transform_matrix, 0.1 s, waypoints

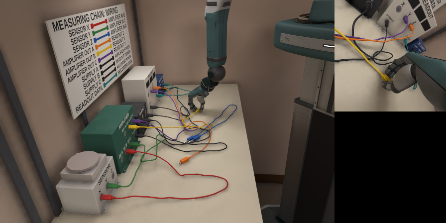R 194 -478 16, -13 -6 -99, 43 -90 0, 19, tips 15 31 124, 24 66 125, 7 64 125. Base. Camera 751 503 567, -34 -83 -44, -91 41 -9
matrix: 0.894 0.430 -0.127 0.194 0.425 -0.903 -0.064 -0.478 -0.142 0.003 -0.990 0.016; gripper: 0.019; thumb: 0.015 0.031 0.124; index: 0.024 0.066 0.125; middle: 0.007 0.064 0.125
base: 0.000 0.000 0.000

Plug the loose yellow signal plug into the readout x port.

matrix: 0.893 0.432 -0.128 0.192 0.427 -0.902 -0.060 -0.476 -0.141 -0.002 -0.990 0.014; gripper: 0.000; thumb: 0.019 0.063 0.110; index: 0.022 0.048 0.120; middle: 0.005 0.048 0.118
base: 0.000 0.000 -0.001
